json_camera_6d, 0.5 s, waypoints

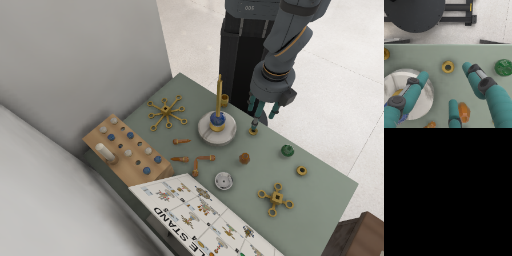R 218 -39 698, 7 49 87, 100 -5 -6, 66. Base. Camera 706, -7 -50 -86
{"arm": {"position": [0.218, -0.039, 0.698], "rotation": [-0.019, -0.869, 0.495, 0.997, -0.054, -0.055], "gripper": 0.066}, "base": [0.000, 0.000, 0.000]}

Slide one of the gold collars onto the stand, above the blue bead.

{"arm": {"position": [0.224, 0.006, 0.775], "rotation": [-0.019, -0.867, 0.498, 0.997, -0.052, -0.053], "gripper": 0.066}, "base": [0.000, 0.000, 0.000]}
